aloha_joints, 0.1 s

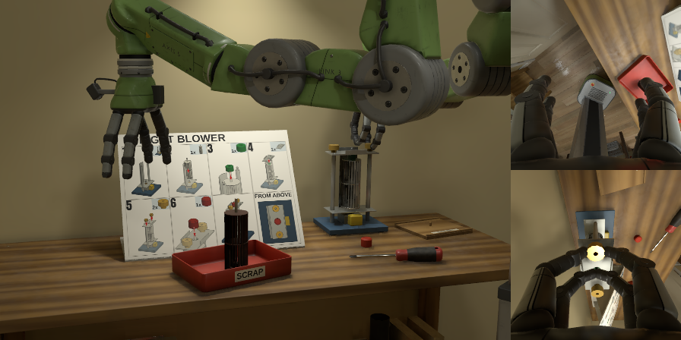R joints 33 24 41 49 127 150 -58, 549 -455 1078, 8 12 -99, -84 54 0, 19, tips 19 -17 146, 18 18 146, -18 4 141, -18 -5 141. L joints 11 -8 90 32 117 152 -138, 516 279 1116, 0 0 -100, 45 -89 0, 126, tips 18 74 147, 18 -74 147, -18 -74 147, -18 74 147. Torso joints 844. Base. Camera -372 916 1298, 68 -71 -18, -72 -69 0
[0.190, -0.141, 1.571, 0.565, 2.038, 2.652, -2.404, 1.00, 0.018, 0.074, 0.147, 0.018, -0.074, 0.147, -0.018, -0.074, 0.147, -0.018, 0.074, 0.147, 0.571, 0.425, 0.712, 0.849, 2.222, 2.615, -1.009, 0.15, 0.019, -0.017, 0.146, 0.018, 0.018, 0.146, -0.018, 0.004, 0.141, -0.018, -0.005, 0.141, 0.844, 0.000, 0.000, 0.000]

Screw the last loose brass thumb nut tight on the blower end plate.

[0.191, -0.142, 1.572, 0.566, 2.038, 2.651, -2.404, 1.00, 0.018, 0.074, 0.147, 0.018, -0.074, 0.147, -0.018, -0.074, 0.147, -0.018, 0.074, 0.147, 0.568, 0.428, 0.602, 1.018, 2.220, 2.593, -0.522, 0.04, 0.019, 0.012, 0.130, 0.018, -0.024, 0.121, -0.018, -0.021, 0.124, -0.018, 0.021, 0.125, 0.844, 0.000, 0.000, 0.000]
